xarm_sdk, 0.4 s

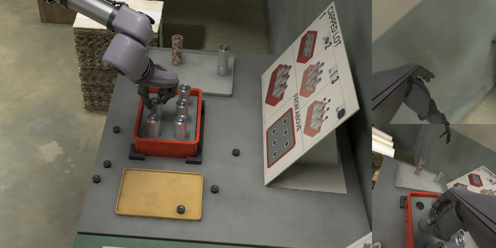R 373 -441 918, 0 0 -100, 49 87 0, 25, tips 16 27 124, 22 66 125, 5 66 125, -12 43 56, -28 40 51. L 592 425 1036, 0 0 -100, -100 0 0, 96, tips 15 12 123, 26 -105 124, 5 -106 125, -16 -106 122, -40 -102 103. Base. Camera 647 -1364 1751, -15 71 -69, 97 24 4
right.set_servo_cartesian([372.9, -440.7, 918.1, 180.0, 0.0, 150.3])
right.set_gripper_position(218)
right.move_thumb(15.6, 26.8, 124.2)
right.move_index(22.2, 66.4, 125.4)
right.move_middle(5.0, 66.3, 125.3)
right.move_ring(-11.8, 42.9, 56.0)
right.move_little(-27.7, 40.0, 50.6)
left.set_servo_cartesian([592.2, 425.1, 1035.6, -180.0, 0.0, -90.0])
left.set_gripper_position(850)
left.move_thumb(15.0, 12.0, 123.1)
left.move_index(25.9, -105.4, 124.4)
left.move_middle(5.0, -106.2, 125.3)
left.move_ring(-16.1, -106.3, 121.7)
left.move_little(-39.7, -102.0, 103.2)
base.move(0.0, 0.0, 0.0)

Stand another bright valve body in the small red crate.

right.set_servo_cartesian([373.3, -440.4, 915.8, 180.0, 0.1, 150.1])
right.set_gripper_position(90)
right.move_thumb(17.6, 46.2, 118.2)
right.move_index(21.2, 55.5, 121.9)
right.move_middle(5.0, 55.9, 121.3)
right.move_ring(-11.7, 43.0, 56.0)
right.move_little(-27.5, 40.1, 50.5)
left.set_servo_cartesian([592.4, 424.8, 1035.6, -180.0, 0.0, -90.0])
base.move(0.0, -0.2, 0.0)
